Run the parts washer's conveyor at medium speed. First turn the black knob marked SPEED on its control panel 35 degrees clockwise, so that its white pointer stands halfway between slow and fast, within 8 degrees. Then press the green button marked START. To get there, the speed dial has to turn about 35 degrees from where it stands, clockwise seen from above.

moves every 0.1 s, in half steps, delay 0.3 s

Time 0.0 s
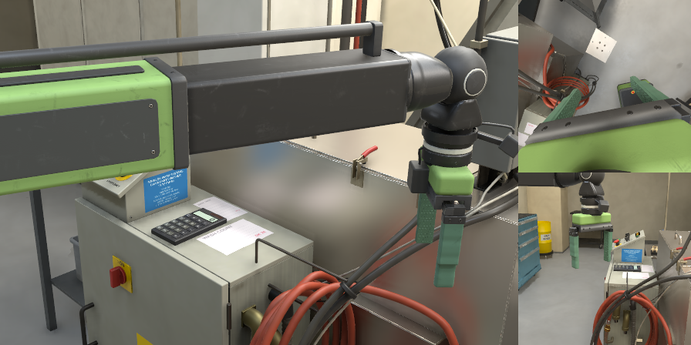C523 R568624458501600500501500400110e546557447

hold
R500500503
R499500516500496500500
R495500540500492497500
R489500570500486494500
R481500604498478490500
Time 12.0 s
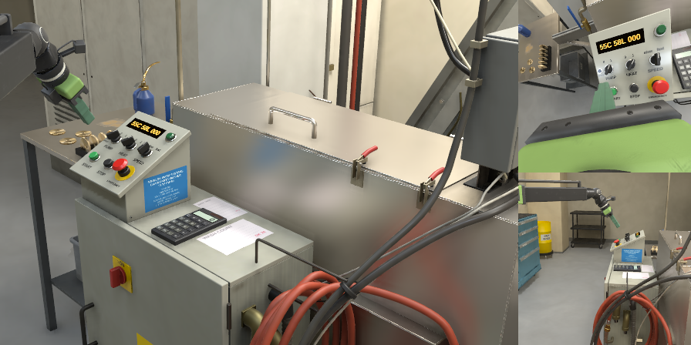C523 R404632631527581552577515437000e388577571

R501570501e504560507
R501570501e503560503
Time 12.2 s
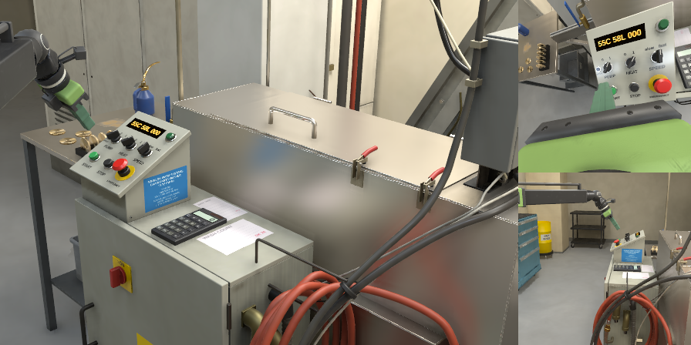C523 R404637631527581552577515437000e388581571

R501568499e501560501
R501560499e498560496
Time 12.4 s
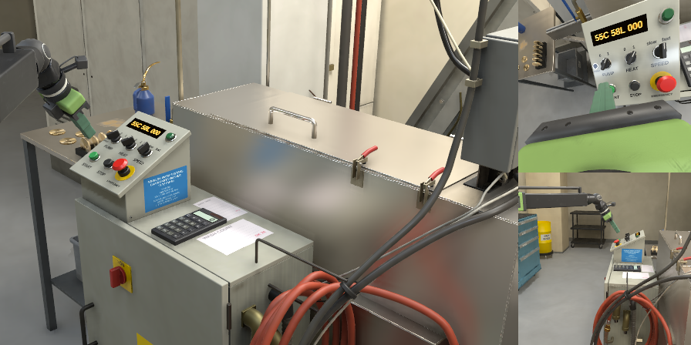C523 R404642631527582551576515437000e388586571

R500546500e496552493
R500526500
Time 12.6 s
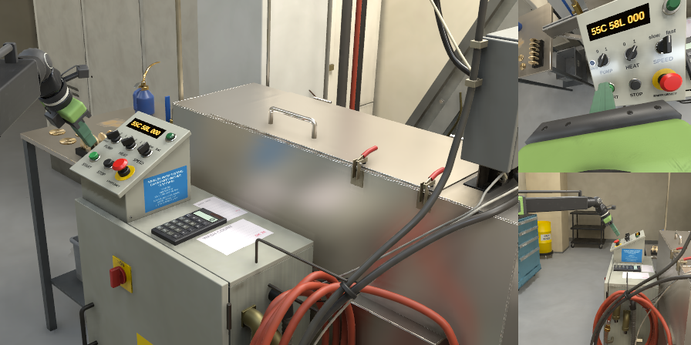C523 R404647631526582551576515437000e388591572

hold
hold
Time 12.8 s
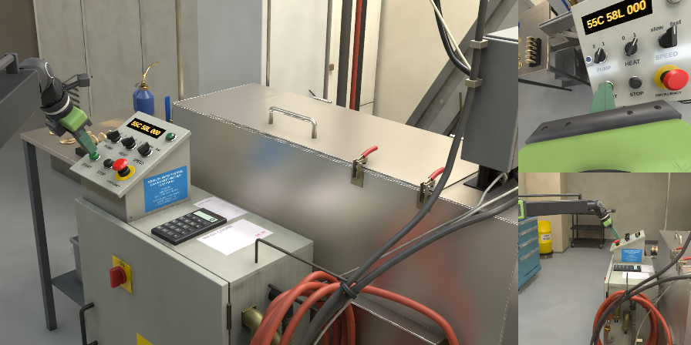C523 R404652631527582551576515437000e388596571

hold
hold
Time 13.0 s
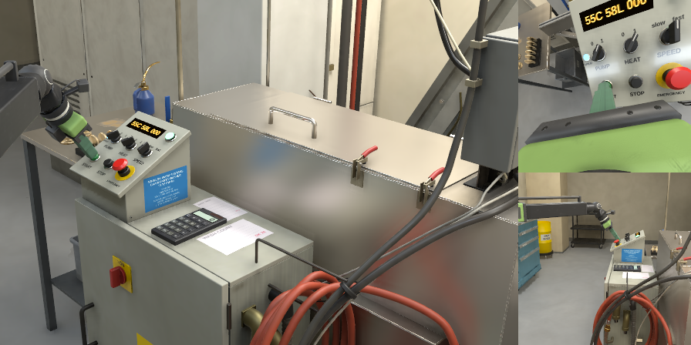C523 R404654630527580553577515438000e388599571

hold
hold
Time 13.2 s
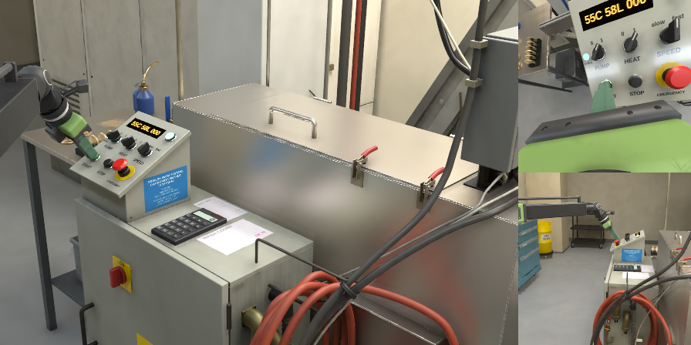C523 R404654630528580553577515438000e387600570

R500498503
R500486503e503484503
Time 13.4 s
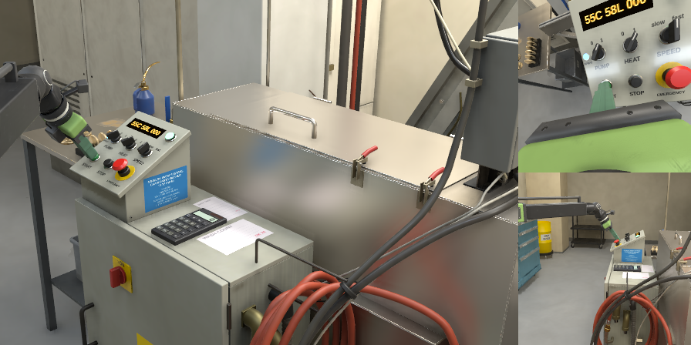C523 R404654630528580553577515438000e387600570

R500468503e501466501
R500446503e500452497
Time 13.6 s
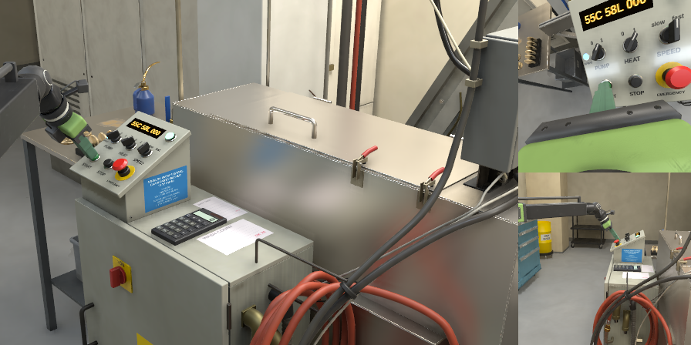C523 R404654630528580553577515438000e387600570

R501432501e498444493
R501428499e498440493
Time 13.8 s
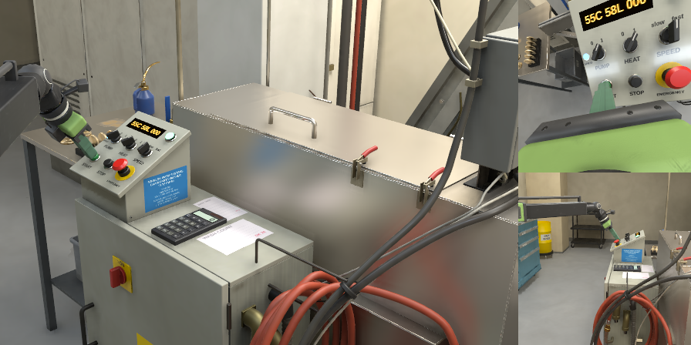C523 R404653630527581552577515437000e387599570

R500428500e498440493
R500432500e500440497
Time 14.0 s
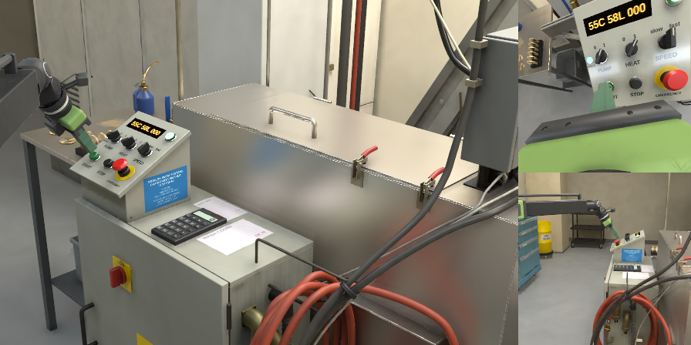C523 R404649631527581553577515437000e387595571

R500440500e502440504
R501456499e503452506
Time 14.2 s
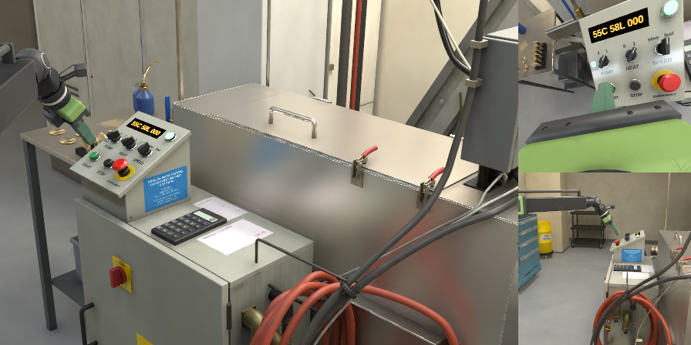C523 R404643631528580553577515438000e387590570

hold
hold
